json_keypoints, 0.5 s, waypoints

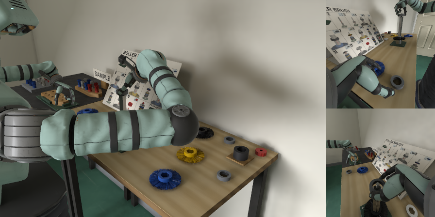R 491 5 214, -41 49 -77, 77 64 0, 24, tips 14 14 105, 13 63 105, 6 37 53. L 435 402 62, -42 -49 -76, -77 64 0, 42, tips 13 -2 104, 13 -76 105, 5 -37 62. Base. Camera -31 -766 537, 63 67 -39, 73 -68 0
{"right": {"points": [541.3, -53.8, 305.9, 474.7, -8.8, 214.1, 508.3, 19.4, 214.0], "thumb": [13.7, 13.8, 104.6], "index": [13.0, 63.2, 105.1], "middle": [5.5, 37.4, 52.8]}, "left": {"points": [485.1, 461.6, 154.0, 411.5, 422.1, 62.4, 458.9, 382.5, 62.2], "thumb": [13.2, -1.9, 104.4], "index": [12.6, -75.7, 105.4], "middle": [5.0, -36.9, 62.1]}, "base": [0.0, 0.0, 0.000]}

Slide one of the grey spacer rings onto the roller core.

{"right": {"points": [541.4, -53.6, 295.2, 480.7, -3.6, 203.4, 502.6, 14.8, 203.4], "thumb": [15.1, 31.8, 101.4], "index": [14.7, 46.8, 101.3], "middle": [5.5, 37.4, 52.7]}, "left": {"points": [485.1, 461.7, 153.9, 411.5, 422.2, 62.4, 459.0, 382.6, 62.2], "thumb": [13.2, -2.0, 104.4], "index": [12.7, -75.8, 105.4], "middle": [5.1, -36.3, 61.7]}, "base": [0.0, 0.1, 0.000]}
